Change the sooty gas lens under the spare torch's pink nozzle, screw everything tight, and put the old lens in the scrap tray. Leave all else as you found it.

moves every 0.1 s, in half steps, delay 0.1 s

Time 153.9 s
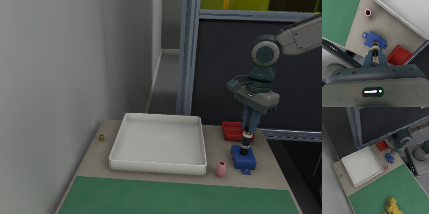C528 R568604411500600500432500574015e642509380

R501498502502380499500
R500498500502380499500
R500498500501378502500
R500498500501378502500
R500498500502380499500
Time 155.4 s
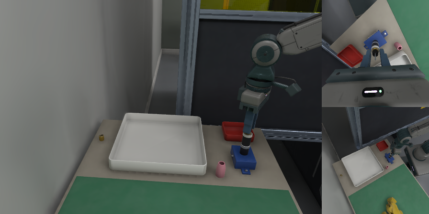C528 R568604411500600500434500425025e642509381

R501500502500614500500
R500500500498620501500
R500500500498620501500
R500500500500622500500
R500500500500620500500
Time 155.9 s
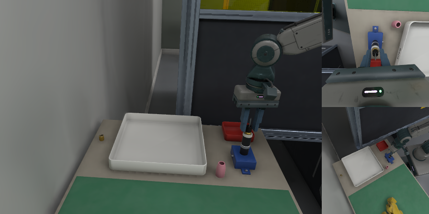C528 R568604411500600500401500516025e642509381

R500500500500620500500
R500500500498620501500
R500500500498622501500
R500500500498622501500
R500500500500620500500
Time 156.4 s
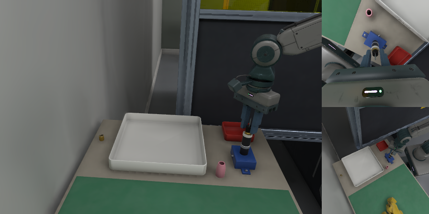C528 R568604411500600500474500597025e642509381

R500500500498620501500
R500500500498620501500
R503500501498620501500
R500500500497620499500
R500500500498620501500
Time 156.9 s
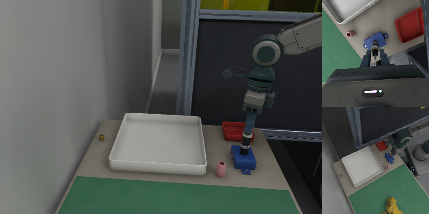C528 R568604411500600500562500578025e642509380

R500500500500622500500
R500500500500622500500
R500500500498620501500
R500500500498620501500
R500500500498612501500
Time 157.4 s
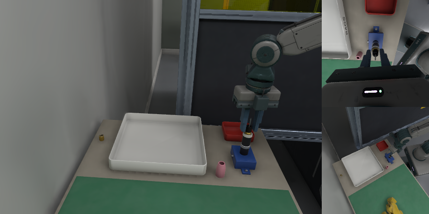C528 R568604411500600500599500486025e642509380

R500500500500574500500
R500500500500532500500
hold
R500500500500500500475
hold
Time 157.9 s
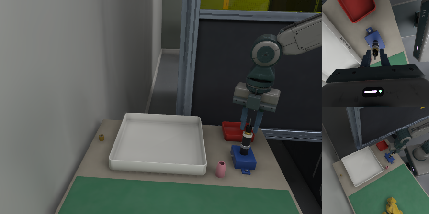C528 R568604411500600500589500454025e642509380

hold
hold
R500500500500492500500
R500500500500454500500
R500500500500410500500
R500498500500386500500
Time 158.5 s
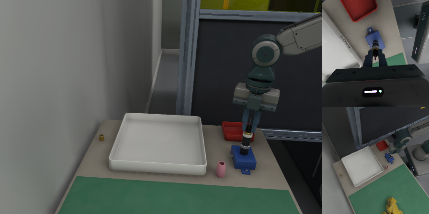C528 R568604411500600500596500472015e642509380

R500498500500380500500
R500500500502380499500
R500500500502380499500
R500500500502380499500
R500500500502378499500
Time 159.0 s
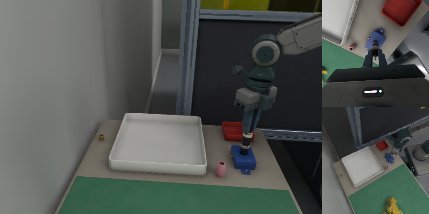C528 R568604411500600500573500568015e642509381

R500498500502378499500
R500498500502380499500
R500500500502380499500
R500500500502380499500
R500500500502378499500
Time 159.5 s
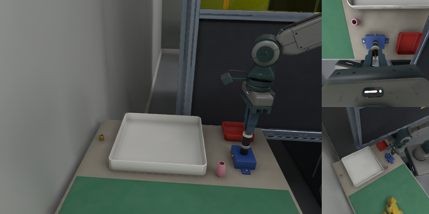C528 R568604411500600500478500598015e642509381

R500500500503378501500
R501498502503380501500
R501498502502380499500
R501500502502380499500
R500500500503378501500
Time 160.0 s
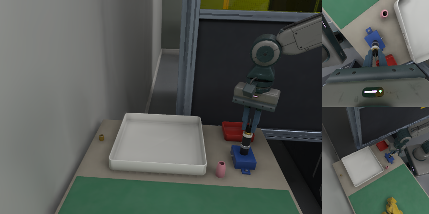C528 R568604411500600500402500520015e642509381

R500500500503380501500
R500500500502380499500
R500498500500380500500
R500498500500386500500
R500498500500426500500
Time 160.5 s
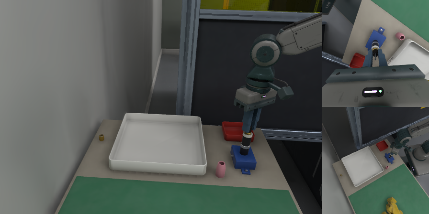C528 R568604411500600500426500433015e642509381

R500500500500468500500
hold
hold
R500500500500500500510
hold
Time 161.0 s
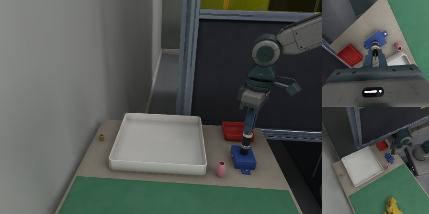C528 R568604411500600500443500418017e642509381

hold
hold
R500500500500508500500
R500498500500548500500
R500498500500590500500
R500500500500614500500
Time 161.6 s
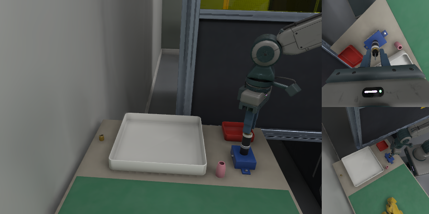C528 R568604411500600500428500431025e642509381

R500500500498620501500
R500500500498620501500
R501500502500620500500
R501500502500620500500
R500500500500622500500
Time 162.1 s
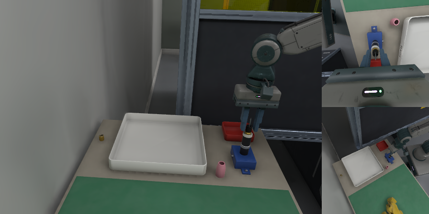C528 R568604411500600500403500526025e642509381

R500500500498622501500
R500500500498620501500
R500500500498620501500
R500500500500620500500
R500500500500620500500
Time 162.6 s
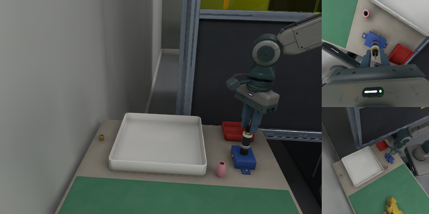C528 R568604411500600500474500597025e642509381

R500500500498620501500
R500500500498622501500
R500500500498622501500
R500500500498620501500
R502500499498620501500
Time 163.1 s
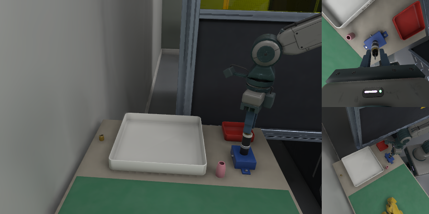C528 R568604411500600500570500571025e642509381

R502500499498620501500
R500500500498620501500
R500500500498620501500
R500500500498614501500
R500500500500576500500
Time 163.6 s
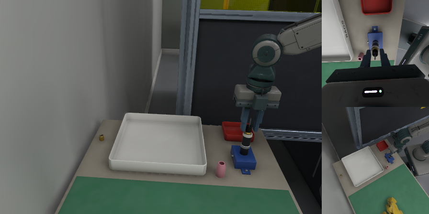C528 R568604411499600500597501476025e642509381

hold
hold
R500500500500500500475
hold
hold
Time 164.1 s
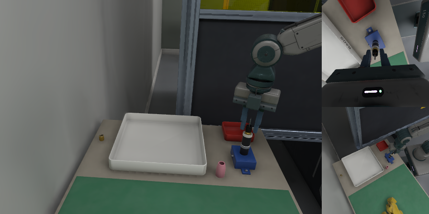C528 R568604411500600501589501454015e642509381

hold
R500500500500492500500
R500500500500454500500
R500500500500410500500
R500500500500384500500
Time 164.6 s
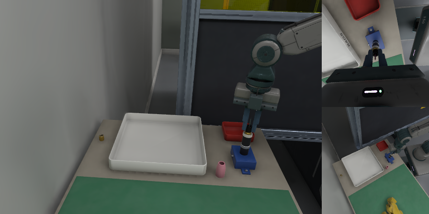C528 R568604411500600500598500482015e642509381

R500500500502380499500
R500500500502380499500
R500500500502380499500
R500500500502380499500
R500500500502380499500
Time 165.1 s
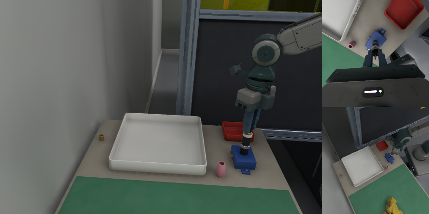C528 R568604411500600500566500575015e642509381

R500500500502378499500
R500500500502378499500
R500500500502380499500
R500500500502380499500
R500500500502380499500
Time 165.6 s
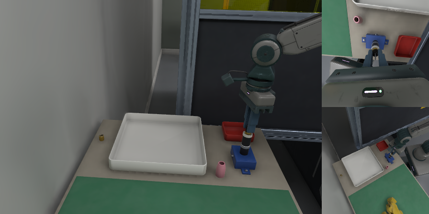C528 R568604411500600500468500595015e642509381

R500500500502378499500
R500500500502378499500
R500500500503380501500
R500500500501380502500
R500500500500380500500
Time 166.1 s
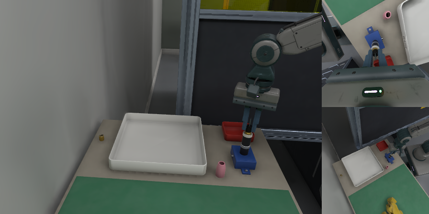C528 R568604411500600500400500510015e642509381

R500500500502380499500
R500500500503380501500
R500500500501378502500
R500500500500386500500
R500500500500426500500
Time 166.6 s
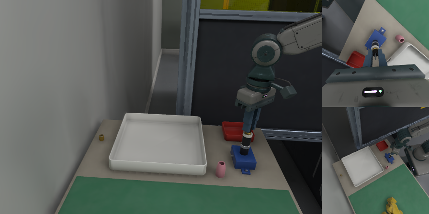C528 R568604411500600500432500426015e642509381

R500500500500468500500
hold
hold
R500500500500502500510
hold
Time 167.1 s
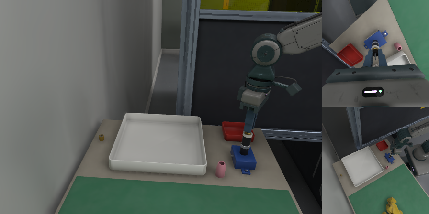C528 R568604411500600500443500418020e642509381

hold
hold
R500500500500506500500
R500500500500546500500
R500500500500590500500
R500500500498614501500
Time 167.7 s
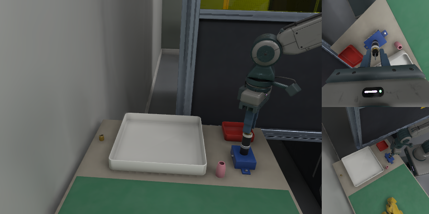C528 R568604411500600500428500431025e642509381

R500498500498620501500
R501498502498620501500
R501500502500620500500
R500500500500620500500
R500500500500622500500
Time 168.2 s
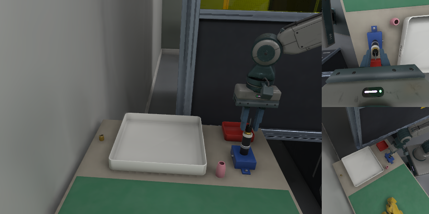C528 R568604411500600500403500526025e642509381

R500500500498622501500
R500500500498620501500
R500500500498620501500
R500500500498620501500
R500500500498620501500
